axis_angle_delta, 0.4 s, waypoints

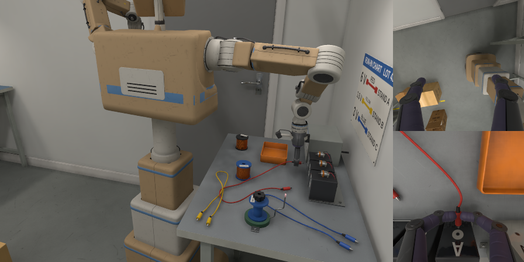R 174 -517 36, 1 -4 -100, 99 12 0, 4, tips 0 -11 129, 0 10 130. L 342 376 323, 0 0 -100, 0 -100 0, 126, tips 0 75 146, 0 -74 147. Base. Camera -893 -613 604, 82 42 -39, 45 -89 -1

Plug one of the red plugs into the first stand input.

right position: 0.1 -1.6 0.0; rotation: 0.10 0.11 -0.99 0.5; gripper: 0.0; thumb: 0.0 1.4 -0.9; index: 0.0 -2.2 -1.6
left position: 0.0 0.0 0.0; rotation: -0.50 -0.87 -0.01 0.1
